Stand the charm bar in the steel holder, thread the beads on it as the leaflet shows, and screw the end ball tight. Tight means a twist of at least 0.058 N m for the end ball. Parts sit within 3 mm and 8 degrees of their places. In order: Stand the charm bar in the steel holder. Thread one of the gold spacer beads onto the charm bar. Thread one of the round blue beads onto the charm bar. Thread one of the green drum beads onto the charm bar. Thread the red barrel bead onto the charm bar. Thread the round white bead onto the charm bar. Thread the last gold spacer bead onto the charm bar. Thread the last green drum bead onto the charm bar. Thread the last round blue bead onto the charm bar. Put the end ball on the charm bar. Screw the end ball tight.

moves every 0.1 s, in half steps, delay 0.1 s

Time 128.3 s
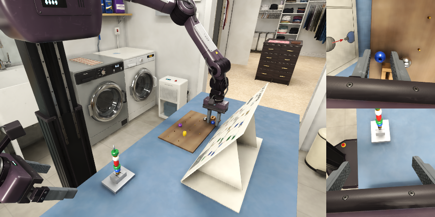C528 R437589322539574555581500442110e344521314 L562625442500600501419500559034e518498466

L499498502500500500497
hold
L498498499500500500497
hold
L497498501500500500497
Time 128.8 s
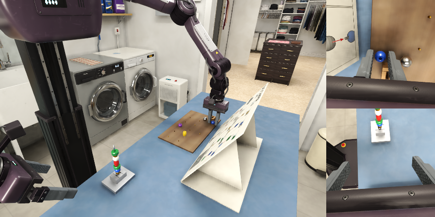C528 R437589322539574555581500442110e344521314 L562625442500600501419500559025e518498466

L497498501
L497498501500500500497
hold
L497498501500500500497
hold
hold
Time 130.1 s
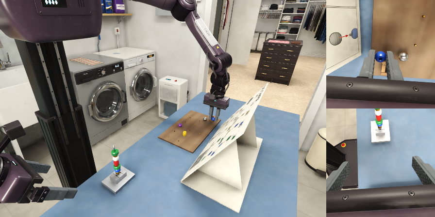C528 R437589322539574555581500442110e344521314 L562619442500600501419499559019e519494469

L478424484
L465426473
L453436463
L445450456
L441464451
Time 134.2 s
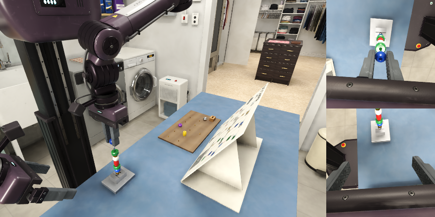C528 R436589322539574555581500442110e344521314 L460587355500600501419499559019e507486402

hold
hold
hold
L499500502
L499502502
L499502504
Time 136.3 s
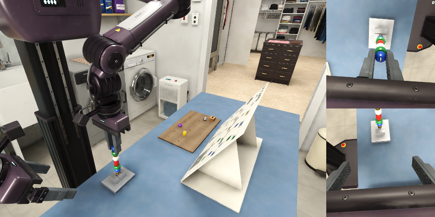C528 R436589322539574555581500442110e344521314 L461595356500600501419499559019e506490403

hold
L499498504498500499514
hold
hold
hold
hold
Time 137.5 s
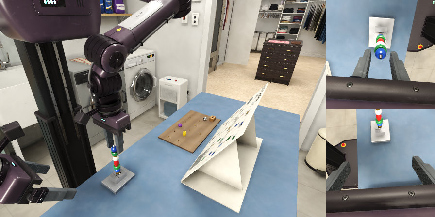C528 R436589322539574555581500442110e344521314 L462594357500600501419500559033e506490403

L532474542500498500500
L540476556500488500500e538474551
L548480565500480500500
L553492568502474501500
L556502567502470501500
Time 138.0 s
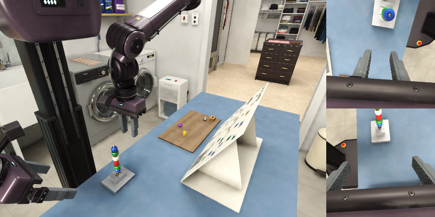C528 R436589322539574555581500442110e344521314 L472588370500600500413500550033e516485416

L556510565500470500500
L561514563500470500500e522496579
L561516563500470500500e516494577
L560512560500468500500e512494578
L559512562500468500500e508492578
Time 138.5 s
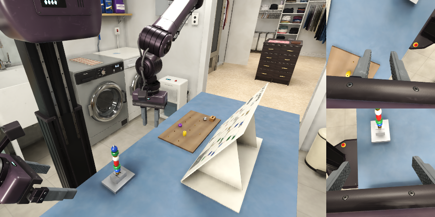C528 R436589322539574555581500442110e344521314 L489592388500600501403499523033e523484438

L561512563500470500500
L561512563500470500500
L561512563500470500500
L562510561500470500500
L562510561500470500500
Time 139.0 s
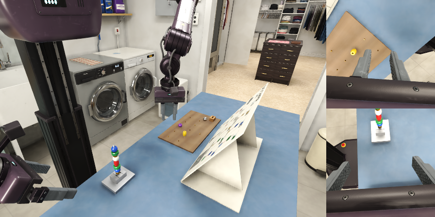C528 R436589322539574555581500442110e344521314 L506595404499600501400499494033e523482460

L564510561501470498500e488490555
L563508563501470498500
L564508561500468500500
L561512563500468500500
L560514560500470500500e480512540
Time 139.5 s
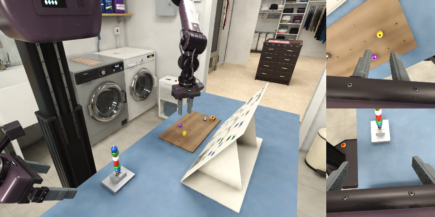C528 R437589322539574555581500442110e344521314 L523598421499600501407499465033e518481477

L561514558500470500500e482512534
L560512560500470500500e488504523
L561510558501470498500e493498515
L559512558501470498500e495500509
L557518557500470500500e497506503
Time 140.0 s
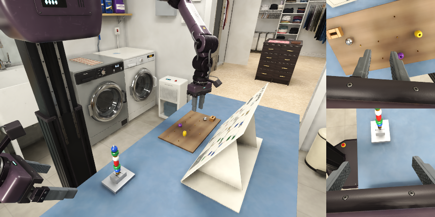C528 R437589322539574555581500442110e344521314 L540602437499600501421500439033e514482485

L555530556500468500500e503514491
L551540551501470498500
L534548537501476498500
L516550520500482500500
L503540509500490500500
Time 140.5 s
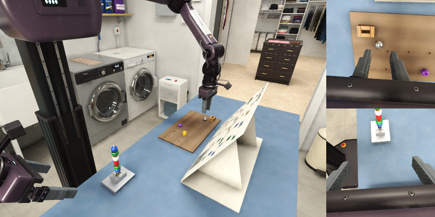C528 R437589323539574555581500442110e344521314 L553613450499600501439500421033e515486483

L499528504
L497514501499500497500
hold
hold
hold
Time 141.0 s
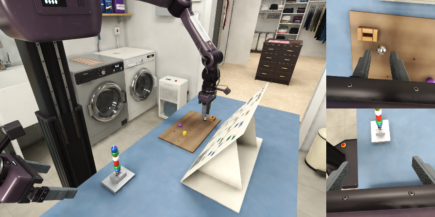C528 R437589322539574555581500442110e344521314 L553618451499600500441499419033e515490480

L498498499
hold
L497498497
L497498497
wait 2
L498502499
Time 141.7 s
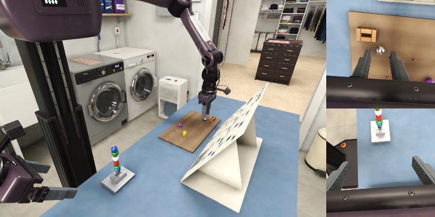C528 R437589322539574555581500442110e344521314 L553618450499600500441500419033e515490480

L498508499
L498514499
L496518499
L498520499
L501520498
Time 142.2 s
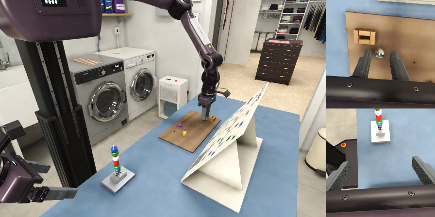C528 R437589322539574555581500442110e344521314 L553622450499600500441500419033e516493478

L500516500
L497510501
hold
hold
hold
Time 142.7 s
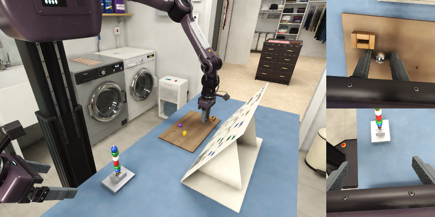C528 R437589322539574555581500442110e344521314 L553625450499600500441500419033e516495476

L500498500500500500497
hold
hold
L497498501
hold
L497498501500500500497
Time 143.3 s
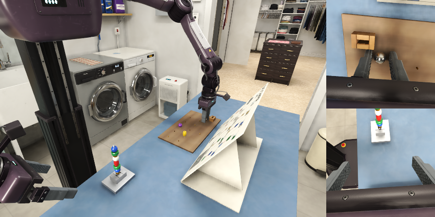C528 R437589322539574555581500442110e344521314 L554625450499600500441499419030e516495476

hold
L498498499500500500497
hold
L497498501500500500497
hold
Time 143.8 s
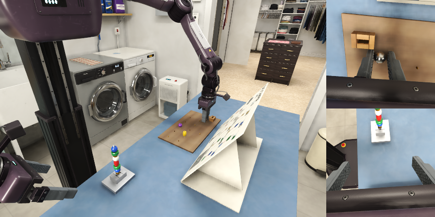C528 R437589322539574555581500442110e344521314 L553625450499600500441499419024e516495476

L497498501501500498497
hold
L498500499500500500497
hold
L498500499500500500497
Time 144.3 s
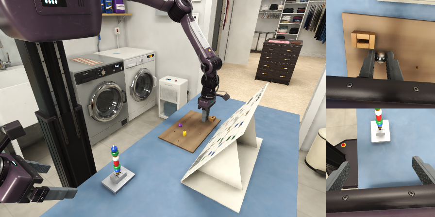C528 R437589322539574555581500442110e344521314 L553625450499600500441500419019e516495476

hold
hold
L499488502
L499472502
L497456501500500500497e503470516
L496444499500502500500
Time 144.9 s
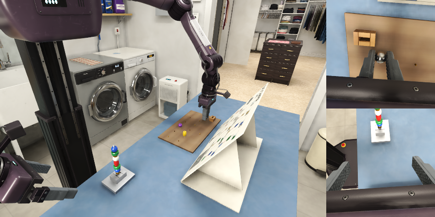C528 R437589322539574555581500442110e344521314 L554621450499600500441500419019e516494477

L490432492500510500500
L480426483500518500500
L468428470500524500500
L459436459500528500500
L451450452500528500500
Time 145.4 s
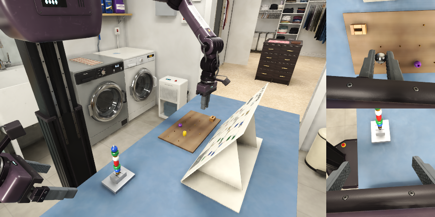C528 R437589323539574555581500442110e344521314 L549603445500600500430500429019e513483486

L444462446500528500500
L441472444499528502500e508490488
L441478444499528502500e514492477
L441482444500528500500
L439484444500528500500
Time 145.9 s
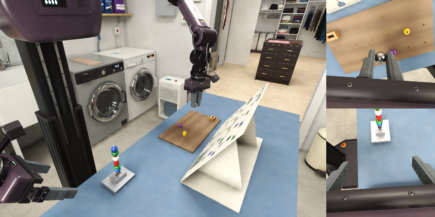C528 R437589322539574555581500442110e344521314 L534594430499600500413500450019e514480486

L437482443500528500500
L437482443500528500500
L437482441500528500500
L437482441499526502500e522498442
L438482439499526502500
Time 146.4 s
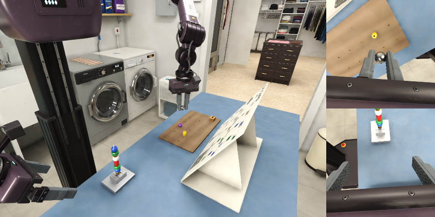C528 R437589322539574555581500442110e344521314 L517590413500600500403500475019e518480478

L440484440500528500500
L439486444500528500500
L441484442500528500500
L443482443500528500500
L442480441500528500500e506498418
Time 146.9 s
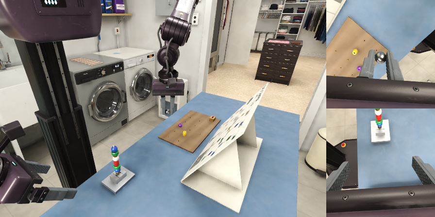C528 R436589322539574555581500442110e344521314 L501586397500600501400500501019e523481460

L442480441500528500500e501496414
L444482441500528500500e498494417
L442484441499528502500
L441484442500528500500
L441484444500528500500
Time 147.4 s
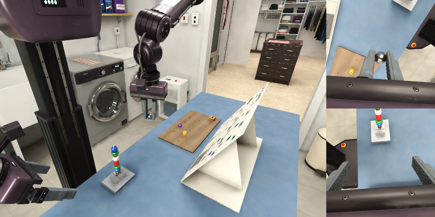C528 R436589322539574555581500442110e344521314 L485581380500600501404499528019e523481437

L439486448498528499500
L437488448498528499500
L436490445500528500500e467496422
L437498443500524500500
L440508446500522500500
